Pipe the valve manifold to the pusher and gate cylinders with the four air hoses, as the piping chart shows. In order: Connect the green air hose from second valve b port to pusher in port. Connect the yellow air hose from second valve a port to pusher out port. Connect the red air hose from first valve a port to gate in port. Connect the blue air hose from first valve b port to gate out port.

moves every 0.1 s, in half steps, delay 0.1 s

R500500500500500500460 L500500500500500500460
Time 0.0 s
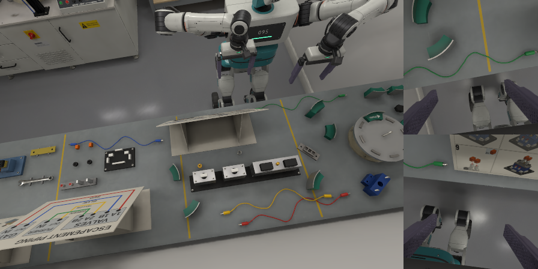C567 R524684403500600500401500489128e454629426 L604683391500600500401500489128e661628439

R503502497500504500460 L504502501500496500460
R507504494500508498460 L513504501500492500460
R514508490500516498500 L525508500500484502460
R521512485499524496460 L537512501500474502460
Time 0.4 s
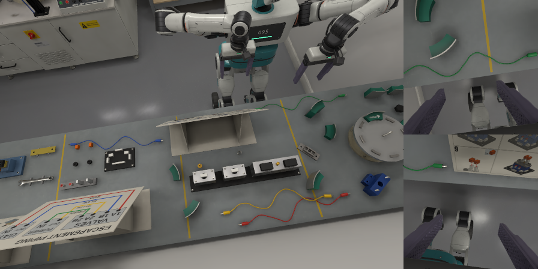C567 R526685402501600500400501496088e455629425 L607684391499600500402499482080e663629440

R528516481497530495462 L548516501500468502470
R528516481497534495500 L550518502500464502500
R530516480499534494500 L552518502500464502500
R530518478498534492500e517490496 L552518502500464502500e529512528
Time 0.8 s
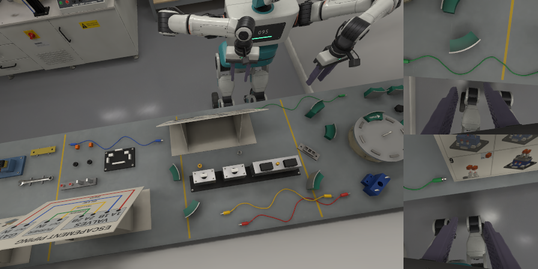C567 R533689397505600497403506523050e458628423 L619688391497600500411498454050e671632445

R529518476498534492500 L552518502502464501500e528510528
R528516479497534495500 L552518502500464502500e527514526
R528516479497534495500 L551518500500464502500e527518524
R530516478499534494500 L550520502502464501500e524518523
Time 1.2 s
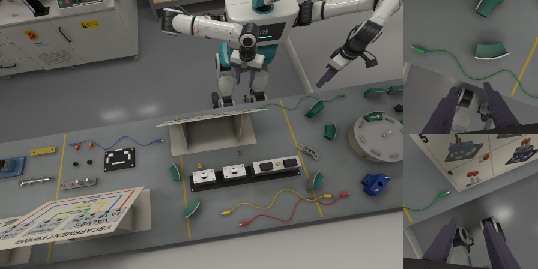C567 R539693392508599494413510548050e462626422 L631692392495600500428497431050e677636451

R528516479499534494500 L550520502502464501500e522516523
R528518479497534495500 L550518502500464500500
R528518479497534495500 L548518503500464500500
R526516481499534494500 L544518502502464501500
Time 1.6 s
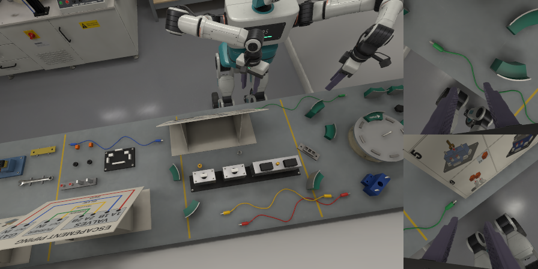C567 R545697387510599490429514569050e468624420 L642696392494600499449497414050e682640456

R526516481499534494500 L541516500502464501500
R526516481499534494500 L537514501502464500500
R524516482499534494500 L535514502502464500500
R522516482499534494500 L535514502500464502500
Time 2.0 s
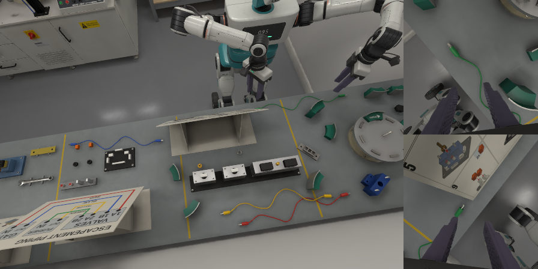C567 R550700384510599487447516583050e473623418 L649699392494600499472498404050e685643459

R524516482499532494500e528490497 L537514501500464502500e509508518
R524516482499532494500e533490498 L539516501502464500500
R524514482499532496500 L542518502502466500500
R522516482501530496500 L546520501502468500500
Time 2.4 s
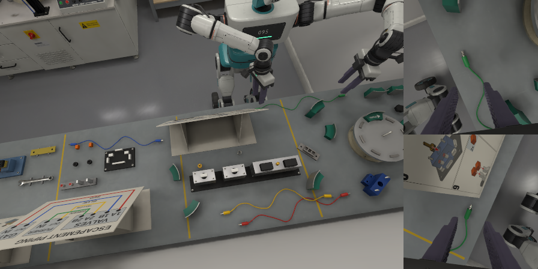C567 R555703380510598484471518594050e480621417 L657703392493600499499499400050e687646463

R519514487499524496500 L542516502502474500500
R510510491500518498500 L529512501500482500500
R507502494500510498500 L515506501500490500500
R503500497 L506502501
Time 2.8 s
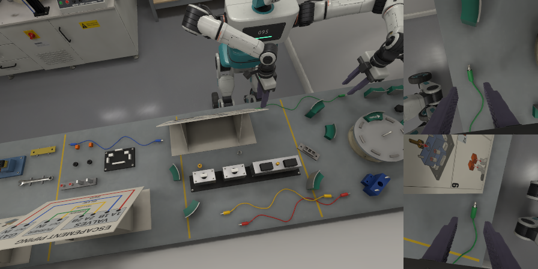C567 R558706377510598483485519597050e484621416 L664706393493600498514499401050e689648465

hold
L500500500500500500500
R500500500500500500477 L500500500500500500477
R500508500 L500510498
R498520500 L500522498e506516499
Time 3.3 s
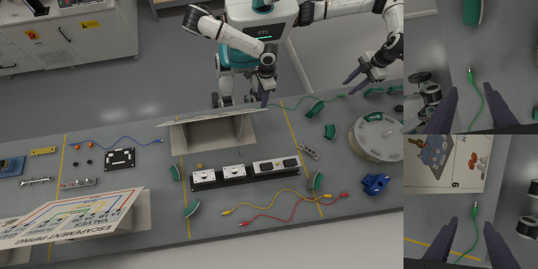C567 R558706377510598483485519597044e484621416 L664706393493600499514500401050e689648465

R498536500 L502540500e508524500
R498550500 L502554500
R498554499 L501554498
R501546496 L500548498
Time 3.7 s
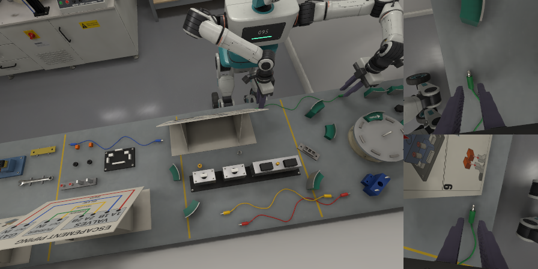C567 R558716377510598483485519597027e485624413 L665717392493600499514500401027e690653465

R503536495 L498538500
R503524497 L498526500e504518501
R501514498e508500498 L500514500e504516499
R500512498
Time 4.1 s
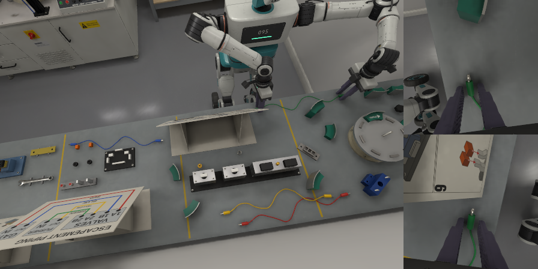C567 R558721376510598483485519597027e487625411 L664722392494600498514499401027e691656465

hold
hold
R500508498 L500508500
R500506498500500500473 L500506500500500500473
R500504498 L500504500
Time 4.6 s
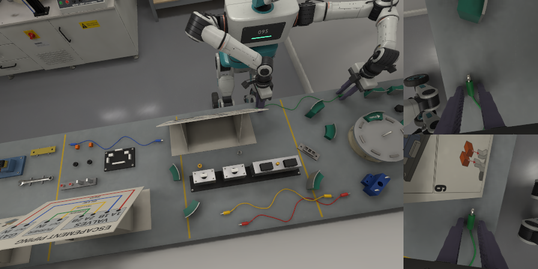C567 R558721376510598483485518597027e487625411 L664722392494600499514500401027e691656465

hold
hold
hold
hold
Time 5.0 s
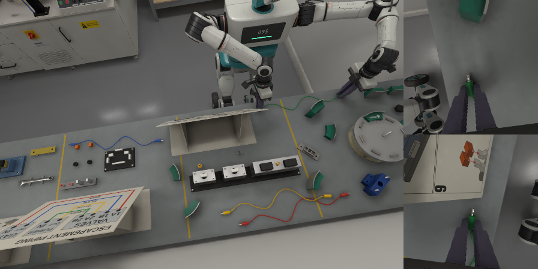C567 R558721376510598483485519597011e487625411 L664722393494600499514500401012e691656465

hold
hold
R500500500 L499502496
R500492500e500488500 L499494496e500490500
R500478500e502474500 L500480498e500478502
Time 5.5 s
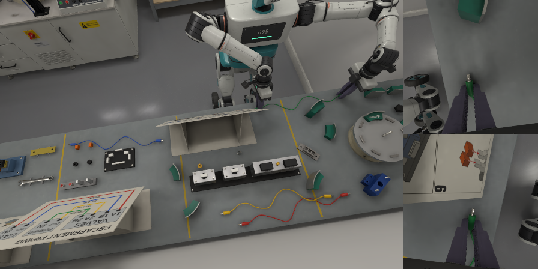C567 R558720376510598483485518597011e487624411 L664721392494600499514500401011e691655465

R500464500e502464500 L500464500e500464502
R500454500e500458502 L500454502e500458500
R502446500e497456503 L500446500e500456500
R500452500e498458500 L500450500e500456500
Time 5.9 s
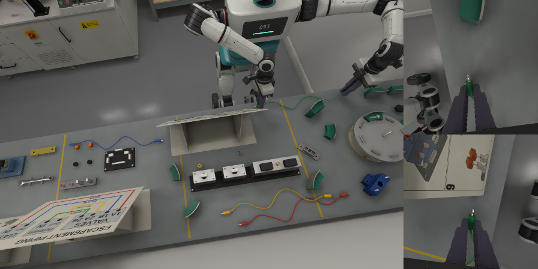C567 R559710376510598483485519597011e486616412 L664711392494600498514499401011e691647465

R500456500e500458500 L500456500e500456500
R500458500e500458500 L500460500e500458500
R500458500e500458500 L500460500e500458500
R500460500e500458500 L500460500e500458500
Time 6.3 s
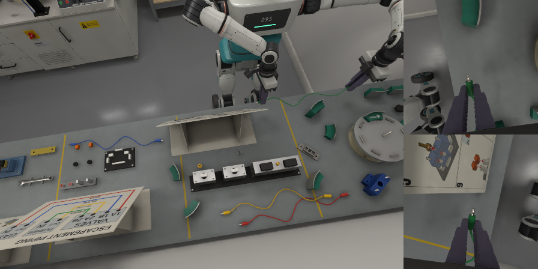C567 R558699376510598483485519597011e486606412 L664701392494600499514500401011e691637465

R500460500e500458500 L500458500e500458500
R500460500e500458500 L500460500e500460500
R500458500e500458500 L500458500e500460500
R500458500e500458500 L500458500e500458500
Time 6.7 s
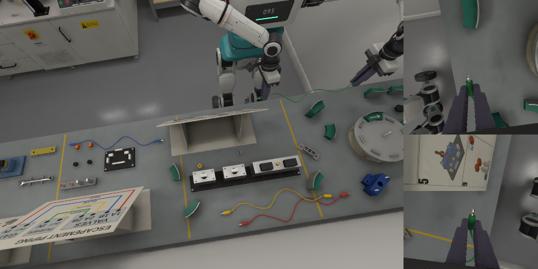C567 R559690376510598483485519597011e486597412 L664691392494600499514499401011e691628465

R500460500e500458500 L500460500e500458500
R500460500e500458500 L500460500e500458500
R500460500e500458500 L500460500e500458500
R500466500e501460498 L500466500e500460500
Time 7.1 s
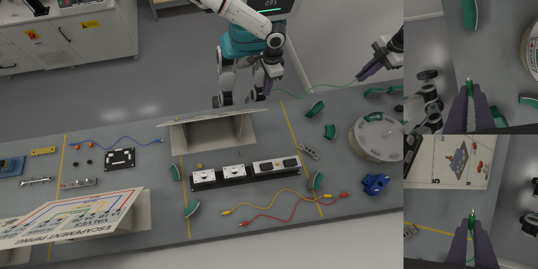C567 R559681376510598483485519597011e487588412 L664682392494600499514499401011e691619465

R500478500e503468497 L500478500e500468500
Re501484498 L500490500
R500498500
hold
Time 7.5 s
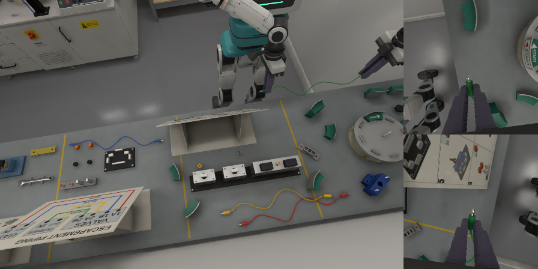C567 R558679376510598483485519597011e487583411 L664681392494600499514500401011e691614465

hold
hold
R493492498500494498500 L492488500498504500500
R484482494499488496500 L481476498494508499500
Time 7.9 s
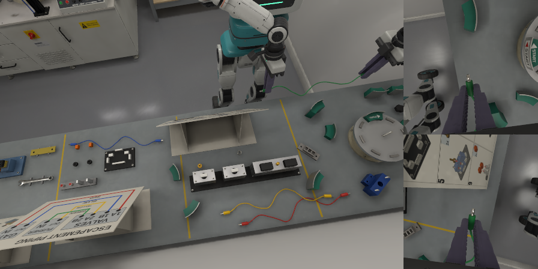C567 R557678376511598483482519597011e486584412 L663679392493600497512498401011e691614465

R469470489498480492500 L469458499487514499500
R460460487497472488500 L459444500483520498500
R453454487499468488500 L451436500481524498500
R451452485499466488500 L446434499481526498500
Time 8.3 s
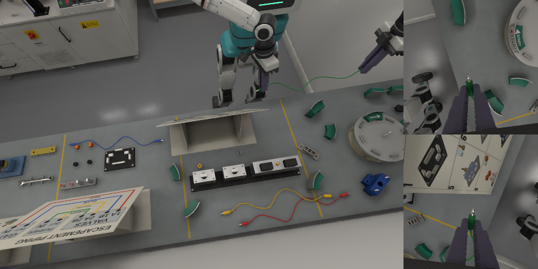C567 R550670374521596484466522591011e469587415 L655668392494599487499487401011e692613468

R451452483499466488500 L446432499481526498500
R449452484499466488500 L444432499481526498500
R442450483497466488500 L436438501484526502500e491474498
R436448481497464488500 L427444504488528503500e488468493
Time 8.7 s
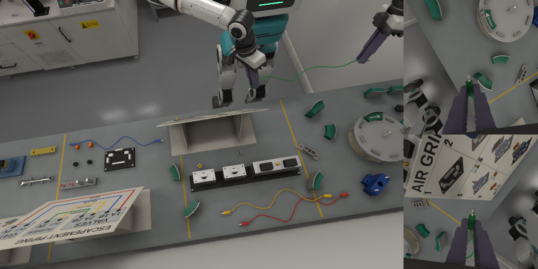C567 R536658369536593491444529577011e453595420 L640652392490596474477472407011e691609468

R429448480497464488500 L417448504491532506500
R425450479496464491500e467522518 L411454505494534508500
R423450480496464491500e477514516 L409456508496534509500
R423448480496464491500 L410456510497534511500
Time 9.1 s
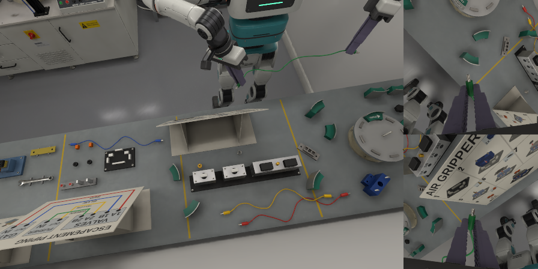C567 R519647365545589499428537559011e445601424 L621642394478594473456466417011e687602463

R425450481496466491500 L412458509496532509500
R432454484496470493500 L419462507496530509500
R448466488497476495500 L439472505498522507500e481476482
R467478492499484496500 L462482503499514504500
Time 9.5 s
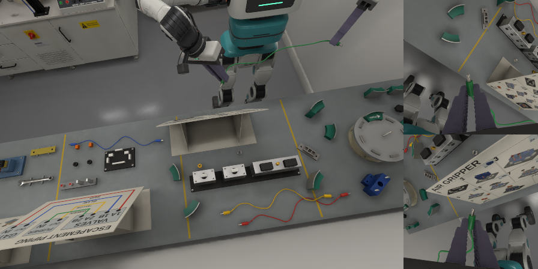C567 R507638362550586506420543543011e444603424 L606635395469592476443462427011e682596458

R486490495500492500500 L482490502499506502500
L496498501499502502500
R502500500
hold
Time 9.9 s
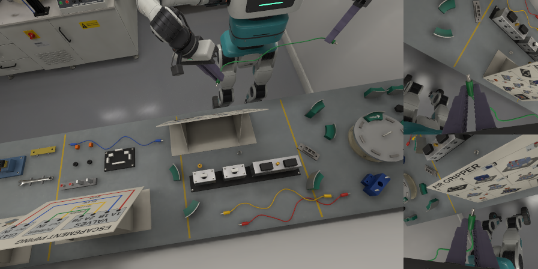C567 R505637362550586508419543540011e445603423 L604634396467591476441460429011e681595457

B500500499
B498500491
B495500475
R497500503 L496498501 B492500458
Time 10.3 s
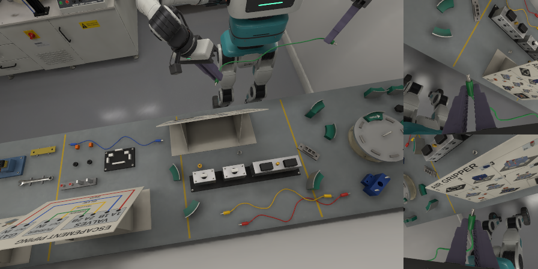C567 R499637366550587506421542544011e443603427 L599634395465591478438460432011e680596454

B490501445
R496498501 B489501438
R500498500 B489501435
R500500500500500500500 B489500438
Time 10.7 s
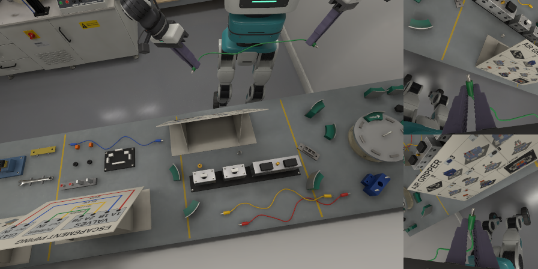C567 R475637384550586496431543558011e433603454 L579634394462591485426461445011e671595436

B490500447
B493500460
R504500499 B496500477
B501500491
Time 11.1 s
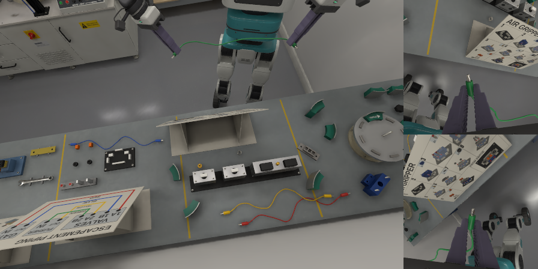C567 R464637396550586490438543565011e429603474 L569634395461591489421461453011e663595426

R503500497 L503500497 B510500495
B522500490
B535500482
B546499475
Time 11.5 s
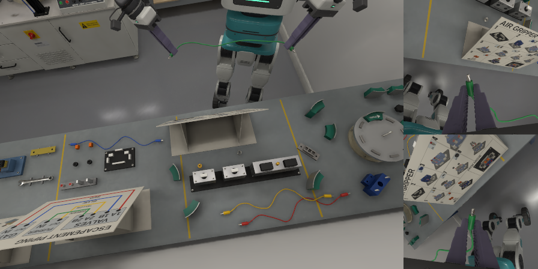C567 R460637391549586489440543567011e426603469 L564633386460591490420460456011e659595414

L497502497 B554499470
L498502499 B559498468
R498500500 B561498467
B561498467
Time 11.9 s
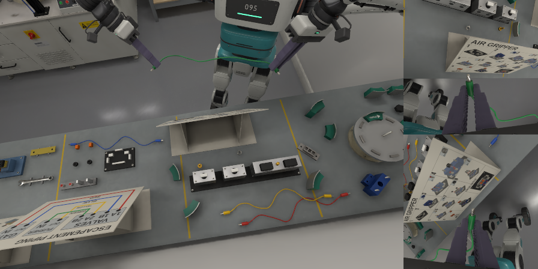C567 R442637376548586484446543573011e417603457 L546634361460591494416461464011e643595380

B558498468
B553498471
B544499476
B534500481
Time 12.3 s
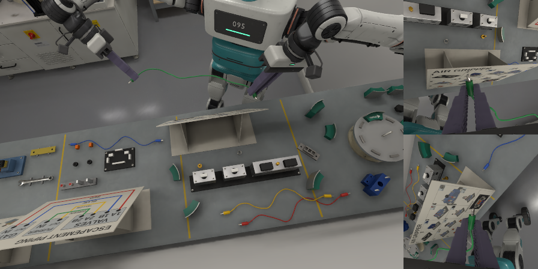C567 R425637364547586480453543577011e407603447 L527634339460591498413461471011e625595350

R504498501 B522500488
hold
B502500505
B504500517
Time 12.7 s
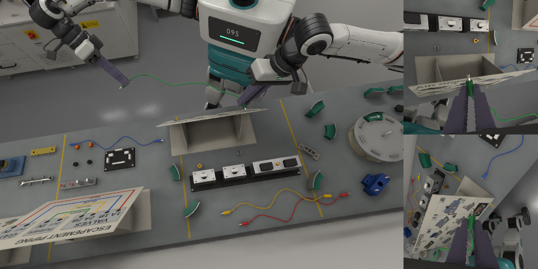C567 R421637360546586480454543578011e405603444 L523634335460591499412461473011e621595344

B509500531
L501502494 B513500543
R501502496 B517501554
L502500501 B519501562
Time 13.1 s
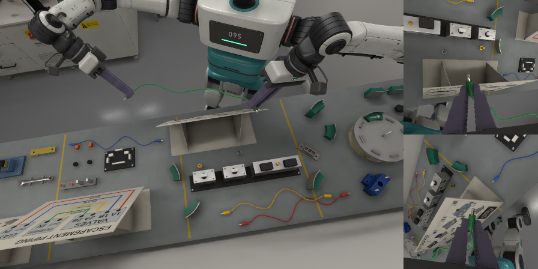C567 R432637338549586487443543570011e403603423 L536634328460591492417460460011e630596350

B520501568
R501500498 L502500500 B521501572
B522502574
B522502573
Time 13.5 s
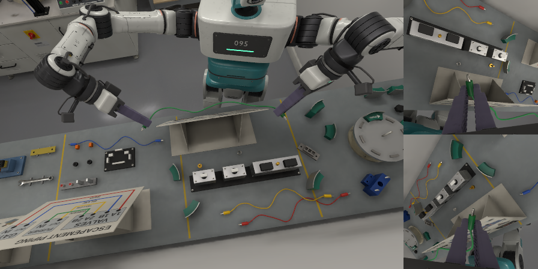C567 R451637312550586496431543558011e407603385 L555634323462591485427460445011e645596365

B520501569
B518501563
B516501555
R499500502 B513501545
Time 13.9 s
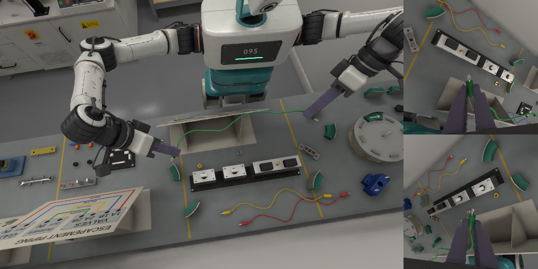C567 R477637289550586507420543542011e417603353 L576634321466591477440460430011e654596380

B509500533
R497498503 L498500500 B506500520
hold
R496500501 L496500499
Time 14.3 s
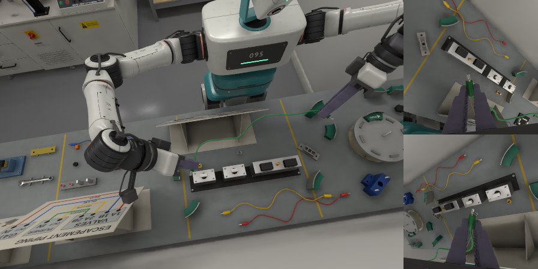C567 R483637284549586510418543538011e422603343 L581634321468591475444460427011e657596385

R498500500
hold
L502500500
hold
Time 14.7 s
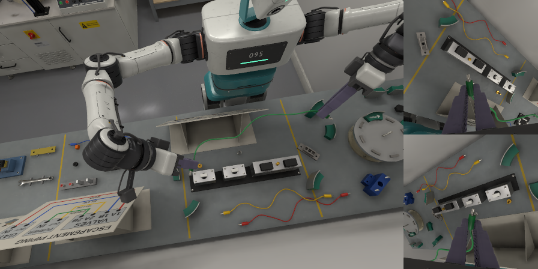C567 R483637285550586509418543538011e421603344 L581634321468591475444460427011e656595385

hold
R500502502 L498502500
R508512508500498500500 L489512498500504500500
R516526517500494498500 L479528497500508500500
R527546526499488496500 L463548493500514502500
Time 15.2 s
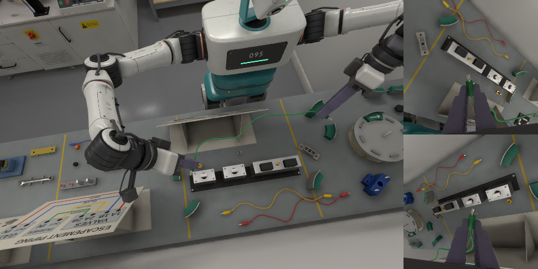C567 R484639286549586510417543537011e420604344 L579636321467591476442460429011e656596383

R538562538499484496500 L450566490499520502500
R546572544499482496500 L442578490499526502500
R548576544501480494500e490524500 L438584490499528502500e485516454
R547580542502478493500 L438586490497528503500e480516451
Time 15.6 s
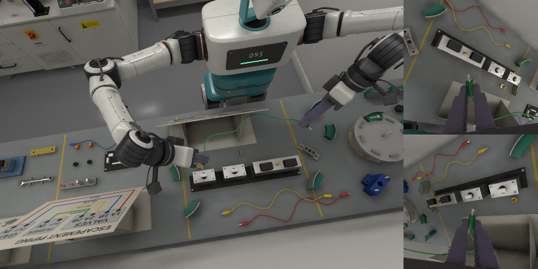C567 R493653294550585515415546526011e417610345 L568651319463591482432460439011e653599374

R547582540505476495500 L438586490497528503500e477522448
R546584536505474497500 L444588489497530503500e474532445
R543584531505474497500 L450590488499532502500e472538443
R537586526505474495500 L458590490498530500500
